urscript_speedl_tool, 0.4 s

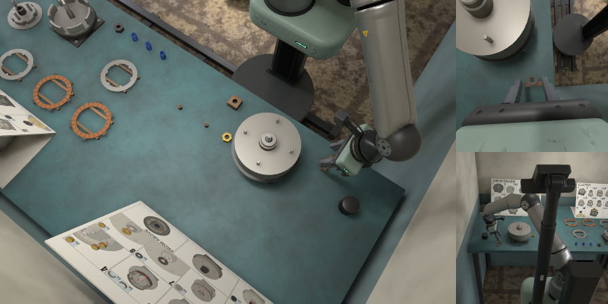R 252 799 274, -28 94 20, 59 0 81, 42. Camera 863, 0 94 33, 100 0 0

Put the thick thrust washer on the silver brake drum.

speedl(in_tool([-0.017, -0.002, 0.087, 0.00, 0.00, 0.01]), a=5)
rq_move(158)
